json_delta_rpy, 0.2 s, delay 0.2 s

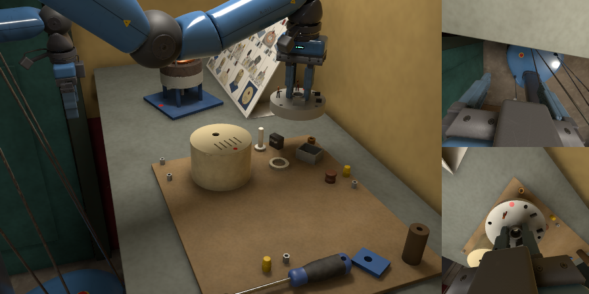R 652 -103 1012, 0 -1 -100, 80 -60 1, 27. L 162 211 904, 0 0 -100, 0 -100 0, 94. Base. Camera 252 -916 1406, 23 83 -51, 96 -27 -1

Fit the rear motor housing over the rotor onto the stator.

{"right": {"position": {"x": -13.7, "y": 49.8, "z": 14.9}, "rotation": {"roll": -0.1, "pitch": 0.0, "yaw": 17.0}, "grip": 0.18}}
